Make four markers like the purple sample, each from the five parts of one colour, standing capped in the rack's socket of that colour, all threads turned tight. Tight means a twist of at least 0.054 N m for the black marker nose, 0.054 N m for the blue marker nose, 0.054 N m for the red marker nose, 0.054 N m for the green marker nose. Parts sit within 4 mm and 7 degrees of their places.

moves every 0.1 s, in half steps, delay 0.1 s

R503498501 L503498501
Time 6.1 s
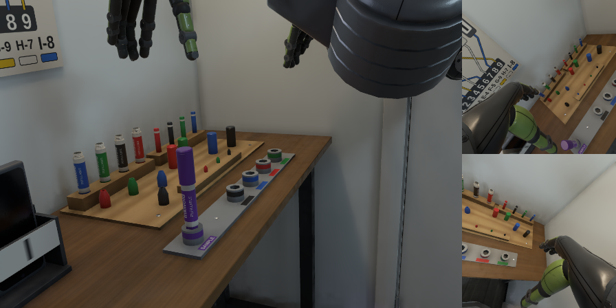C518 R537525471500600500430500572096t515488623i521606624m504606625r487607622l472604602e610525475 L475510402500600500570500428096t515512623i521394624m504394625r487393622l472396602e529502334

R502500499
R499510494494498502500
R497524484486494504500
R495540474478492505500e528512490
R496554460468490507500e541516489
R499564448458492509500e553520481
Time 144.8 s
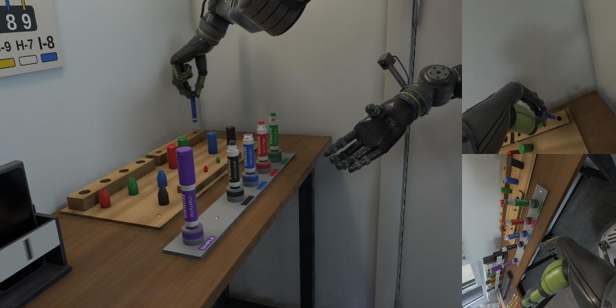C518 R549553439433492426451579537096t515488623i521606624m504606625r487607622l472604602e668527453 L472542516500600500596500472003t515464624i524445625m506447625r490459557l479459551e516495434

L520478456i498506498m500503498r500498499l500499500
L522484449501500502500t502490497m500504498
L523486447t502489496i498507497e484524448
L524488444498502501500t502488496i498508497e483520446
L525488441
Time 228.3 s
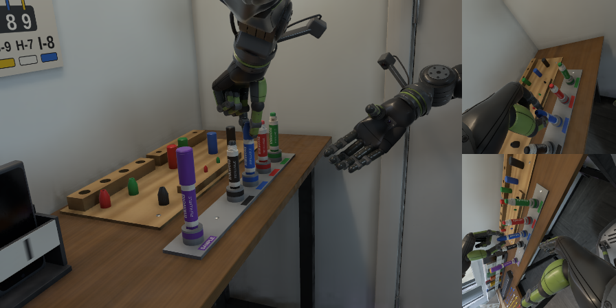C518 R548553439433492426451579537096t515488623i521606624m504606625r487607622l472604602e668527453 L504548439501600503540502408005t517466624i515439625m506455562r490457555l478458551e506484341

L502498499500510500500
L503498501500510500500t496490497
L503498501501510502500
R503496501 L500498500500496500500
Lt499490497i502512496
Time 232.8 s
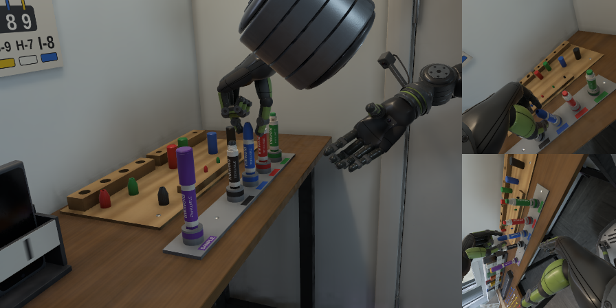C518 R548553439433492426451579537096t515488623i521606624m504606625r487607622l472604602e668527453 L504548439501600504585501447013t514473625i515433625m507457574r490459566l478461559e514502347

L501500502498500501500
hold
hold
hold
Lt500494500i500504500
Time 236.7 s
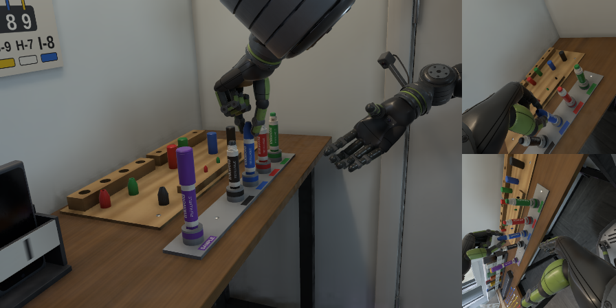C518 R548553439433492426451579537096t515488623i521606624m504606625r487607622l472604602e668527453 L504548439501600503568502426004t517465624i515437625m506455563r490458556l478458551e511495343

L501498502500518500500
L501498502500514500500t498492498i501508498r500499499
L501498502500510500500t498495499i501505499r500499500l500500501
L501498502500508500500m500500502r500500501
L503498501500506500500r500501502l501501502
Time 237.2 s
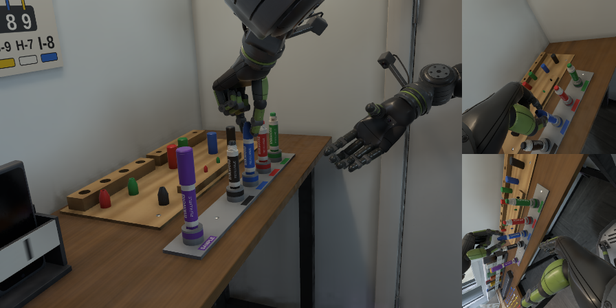C518 R548553439433492426451579537096t515488623i521606624m504606625r487607622l472604602e668527453 L504548439501600503557502418004t516466624i515437625m506455563r490457556l478458551e508490342

L500498500500506500500m500500502
L500498500500508500500
L501498502500508500500
L503498501500506500500
L501498502501510502500
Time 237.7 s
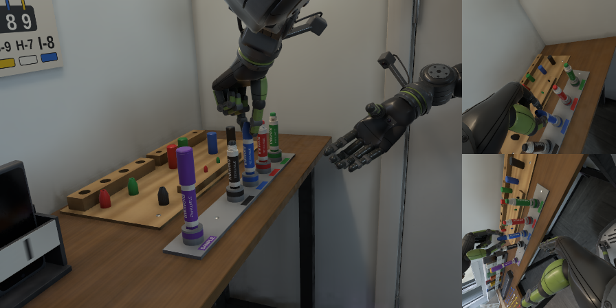C518 R548553439433493426451579537096t515488623i521606624m504606625r487607622l472604602e668527453 L504548439502600503552502414004t516465624i516437625m506456565r490458558l479459552e508488341

L501500502501516502500
L501498502500520500500
L501498502500522500500t497496499m500500501r500500501l500500501
L501500502500522500500
L501498502500520500500t499496499
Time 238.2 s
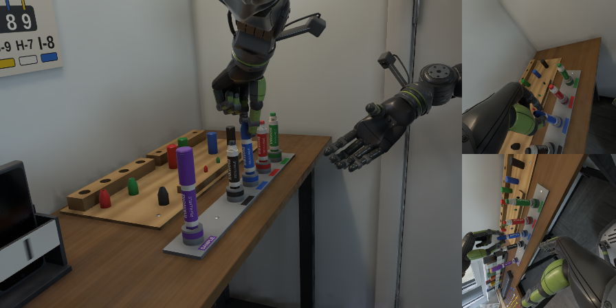C518 R548553439433492426451579537096t515488623i521606624m504606625r487607622l472604602e668527453 L504548439501600503535502406002t514464624i516439625m506456565r490458559l478459553e505483341

L500498500501520502500
L500498500501522502500t500495499i500504499
L501498502500522500500i500505499
L501498502500520500500t500494498i500506498r500500499l500500499
L500498500500520500500t500493497i501506498m500500499r500499498
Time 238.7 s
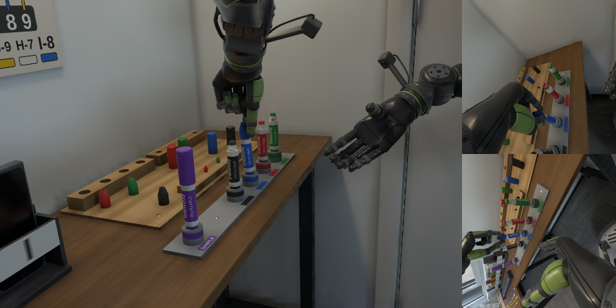C518 R548553439433492426451579537096t515488623i521606624m504606625r487607622l472604602e668527453 L504548439501600503516503401000t515463624i516440625m506456565r490458559l478459553e503480341

L501498502500522500500t500492497i501507498m500500498l500499498
L501498502500518500500t500491497i501508498m500499498r500499498
Lt500490497i501509497
Lt501491497
L499498503t500492498i501507498
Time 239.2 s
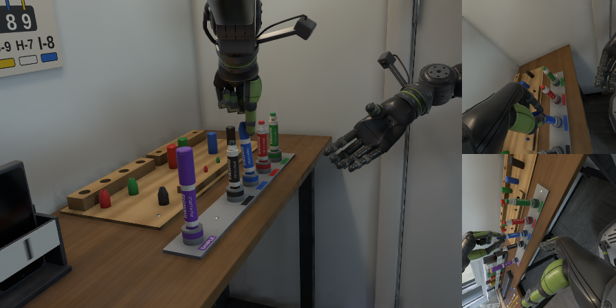C518 R549553439433492426451579537096t515488623i521606624m504606625r487607622l472604602e668527453 L504548439502600503503503400000t516458622i517446623m506455563r490457556l478458551e502478342

hold
L499498503501506502500
L501498502501520502500t500492497i501506498m500500499
L501500502500530500500i501506498
L501498502501534502500
L501498502501534502500
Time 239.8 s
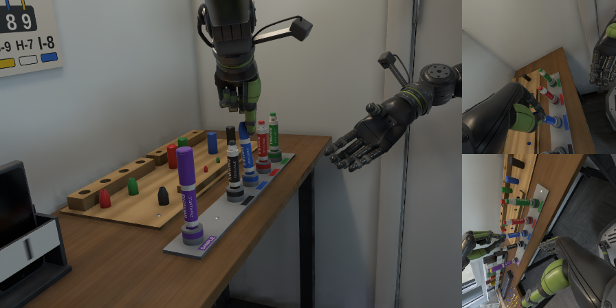C518 R549553439433493426451579537096t515488623i521606624m504606625r487607622l472604602e668527453 L504548439501600503490503401000t517456622i517448623m506455562r490457556l478458551e501477342

L501498502500534500500i501505498
L501498502500536500500
L501498502501548502500
L501498502499560503500
L503498501499564503500t498505502i499495502m500501506r500502504l501502504
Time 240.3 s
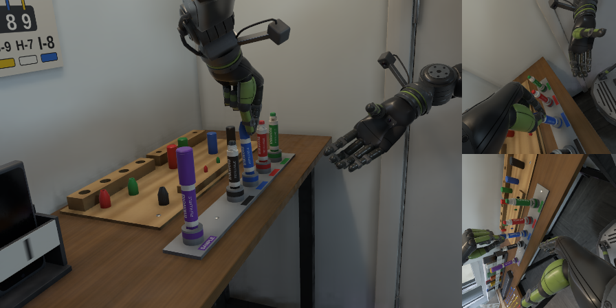C518 R548553439433492426451579537096t515488623i521606624m504606625r487607622l472604602e668527453 L504548439501600503456503410000t517455622i517448623m506455562r490457556l478458551e499479346

L501498502501564502500t497502502i499497502m500502512r500503510l501503508
L501500502501562502500i499499502m500501511r500502509
R501496502 L501498502500492500500t497500501i500502501
Li500504500
R502498499 L502498499t497500500
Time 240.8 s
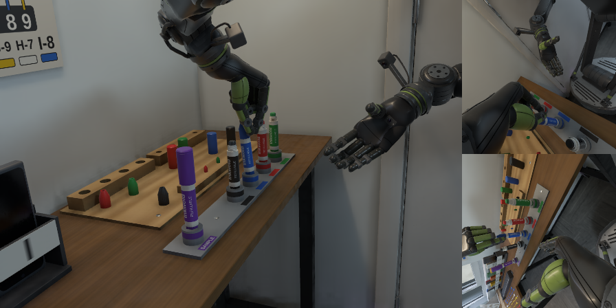C518 R548553439433492426451579537096t515488623i521606624m504606625r487607622l472604602e668527453 L505548439501600503425503434000t518456624i516445626m506457574r490460566l479461559e498484353

Lt498494498i501509497m500500498r500500498l500499499
Lt499489496i503513495m500500497r500500497l500500497
R501496502 Lt499488496r500500498l501500498
Lt498495498i501507497
Lt497507500i498496499m500500501r500500501l500500502
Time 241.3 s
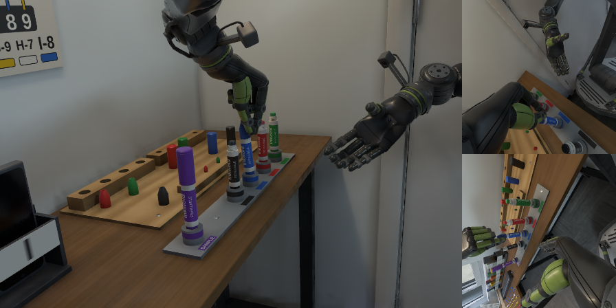C518 R548552439433492426451579537096t515488623i521606624m504606625r487607622l472604602e668527453 L505548438501600503429503430000t518455624i518448626m506456572r490460564l479461557e498483351

Lt497517501i498487500m500500503r500500502
Lt497518501i498486500r500500502
Lt497517501l500500501
Lt497510500i499496500
Lt499502500
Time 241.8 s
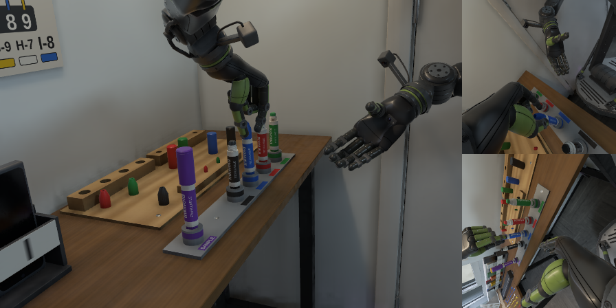C518 R548552439433492426451579537096t515488623i521606624m504606625r487607622l472604602e668527452 L504548439500600503429503430012t516472625i515434625m506456574r490460566l479461559e498483351

Lt500499500
Lt501497500
hold
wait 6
L502496499500490500500
L500496500500468500500
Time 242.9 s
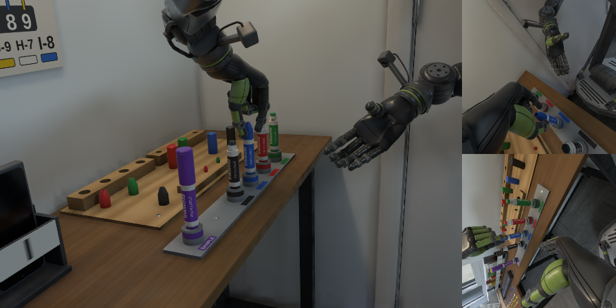C518 R548552439433492426451579537096t515488623i521606624m504606625r487607622l472604602e668527453 L505548438501600503431503427014t515473625i515433625m506456574r490460566l479461559e498483351

L500498500499452498500
L501498502499450498500
L501498502500454500500
L501498502500456500500
L501498502499458498500
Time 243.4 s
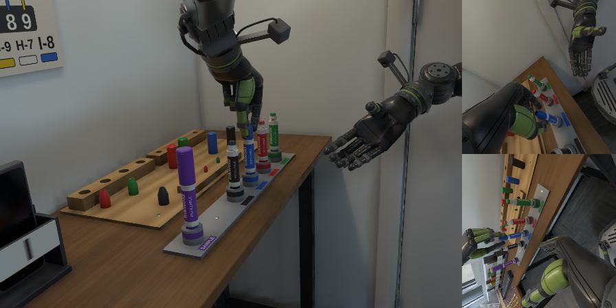C518 R548552439433492426451579537096t515488623i521606624m504606625r487607622l472604602e668527453 L504548439500600503465503406014t515473625i515433625m506456574r490460566l479461559e500478345

L502498499499462498500
L503498501502466499500
L501498502500470500500
L501498502500470500500
L503498501500470500500
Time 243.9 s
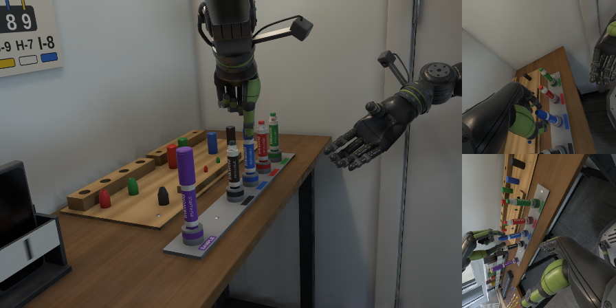C518 R548552439433492426451579537096t515488623i521606624m504606625r487607622l472604602e668527453 L504548439500600503497503400014t515473625i515433625m506456574r490460566l479461559e501477342

L503498501499468498500
L501498502499466498500
L501500502499462498500
L501500502500460500500
L501498502500464500500
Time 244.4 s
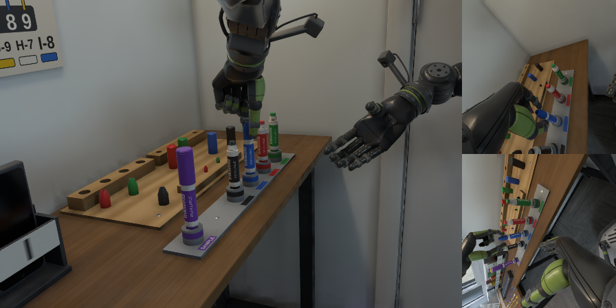C518 R548552439433492426451579537096t515488623i521606624m504606625r487607622l472604602e668527453 L504548439501600503530503405014t515473625i515433625m506456574r490460566l479461559e504480340

L501498502500480500500
hold
L503498501
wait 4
Lt500495500i500505500
hold
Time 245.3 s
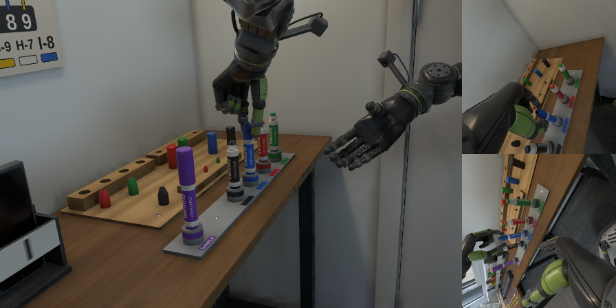C518 R548552439433492426451579537096t515488623i521606624m504606625r487607622l472604602e668527452 L504548439501600503542503409013t515473625i515433625m506456574r490460566l479461559e506484340

Lt500495500i501505500
Lt500495500i501505500
Lt500497500i500501500
Lt500496498i500505498m500500499
Lt500491497i501509497m500500497r500500497l500499498
Lt501487496i502513496l501500497
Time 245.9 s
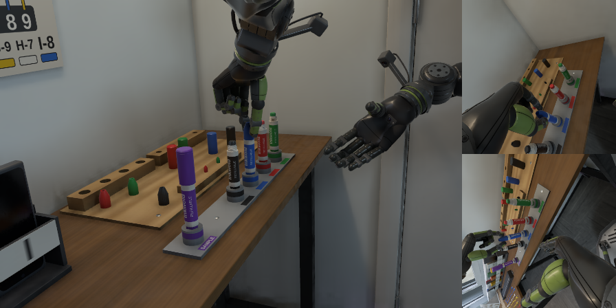C518 R548552439433492426451579537096t515488623i521606624m504606625r487607622l472604602e668527453 L504548439501600503541503409005t515468624i515439625m506456573r490460565l479461559e506484340

Lm500500497r500500497l501500497
Li502512496m500500497r500500497l501500498
Li502511496m500500497r500500497l500500498
Lt501493498i501507498m500500497r500500497l500500498
Lt501495499i501505499m500500497r500500497l500500498
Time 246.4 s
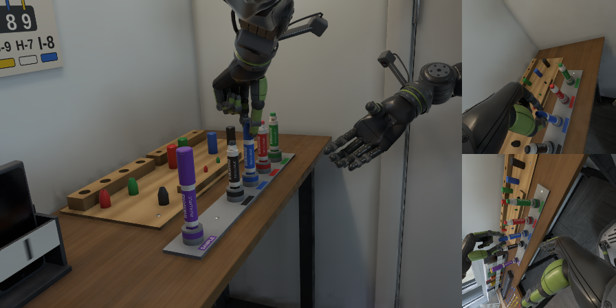C518 R548552439433492426451579537096t515488623i521606624m504606625r487607622l472604602e668527453 L504548439501600503541503409004t515467624i516440625m507456569r490460561l479461555e506484340

Lm500500497r500499498l500499498
Ll500499499
Lr499498500
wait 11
L501498502500508500500
L501498502498516501500
